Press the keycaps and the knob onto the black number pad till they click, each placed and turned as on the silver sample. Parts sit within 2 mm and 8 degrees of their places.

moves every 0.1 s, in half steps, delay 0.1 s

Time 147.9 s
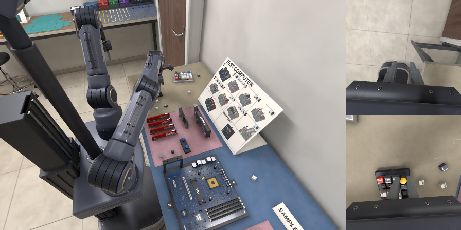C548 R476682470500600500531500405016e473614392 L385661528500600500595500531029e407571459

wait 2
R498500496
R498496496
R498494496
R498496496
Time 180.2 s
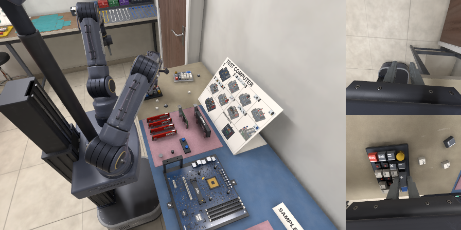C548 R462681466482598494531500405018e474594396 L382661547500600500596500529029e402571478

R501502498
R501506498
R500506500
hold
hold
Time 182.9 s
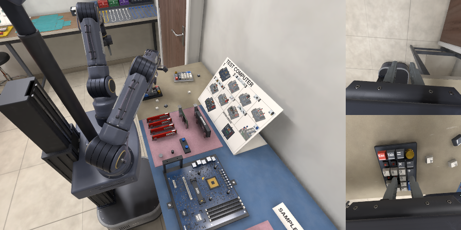C548 R461679469484599495532500405028e471595398 L382661547500600500596500529029e402571478

R551502446515488461500
R568526431519484449500e477430447
R556538442516486459500
R530538467510492477500
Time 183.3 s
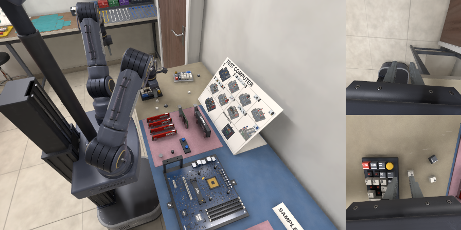C548 R473683458513599506541500409028e468582389 L382661547500600500596500529029e402571478

R510538487
R502536494
R500522497
hold
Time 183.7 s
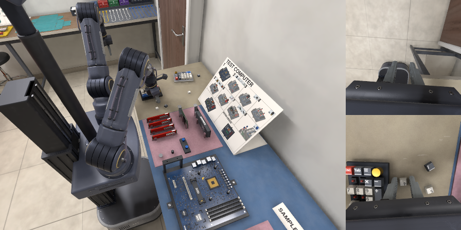C548 R475690456517598508542500409028e466584391 L382661547500600500596500529029e402571478

hold
hold
R498498499501500498488
hold
R500498497500500500500
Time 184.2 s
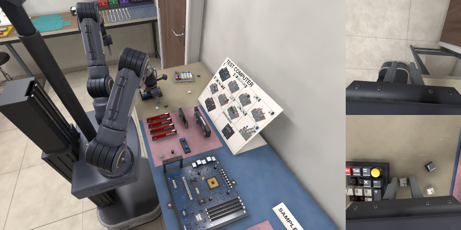C548 R475690457518598508542500409025e466583391 L382661547500600500596500529029e402571478

hold
hold
hold
R498488499
R498470499
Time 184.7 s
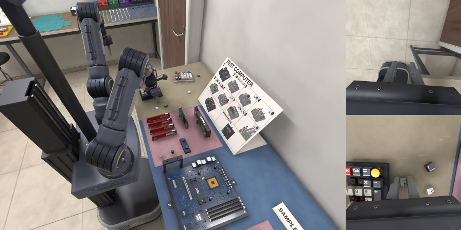C548 R475690456517598508542500409018e466583390 L382661547500600500596500529029e402571478

R504450505500492500500
R514440518500480500500
R527430541500456500500
R542416567500428500500
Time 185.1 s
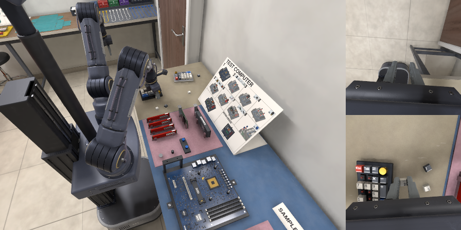C548 R476682458517598509548500412018e467581387 L382661547500600500596500529029e402571478

R548418579500408500500
R541440574500402500500
R530464566501400498500
R519484557501400498500
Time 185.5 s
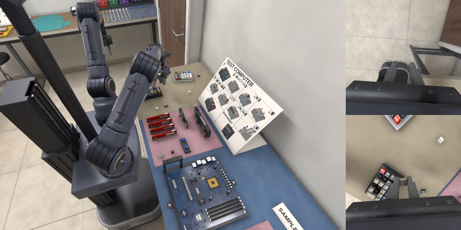C548 R485665475507598517593500463018e479591389 L382661547500600500596500529029e402571478

R505498546500402500500
R492502537500400500500
R481500528503398500500
R471498518503400500500
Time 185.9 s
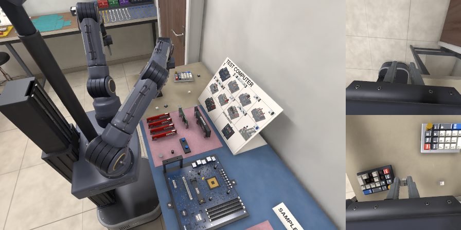C548 R487664484495598518597500524018e482601396 L382661547500600500596500529029e402571478

R460498507501400498500
R448500498500398500500
R434508490500398500500
R425522480501400498500
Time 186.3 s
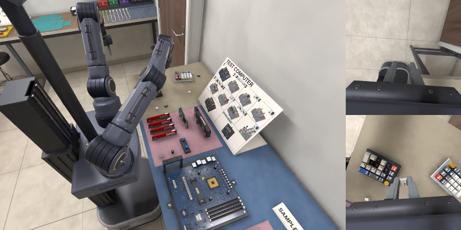C548 R478664487483598509548500588018e476610404 L382661547500600500596500529029e402571478

R417540470501404498500e495508506
R412560463500410500500e502512504
R425566466500428500500e502516507
R454552478500458500500
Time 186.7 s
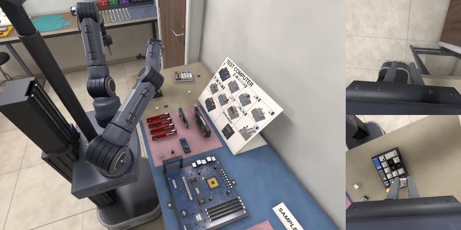C548 R462673482481598498489500599018e476611404 L382661547500600500596500529029e402571478

R475536486500480500500
hold
hold
R500498497502500501500
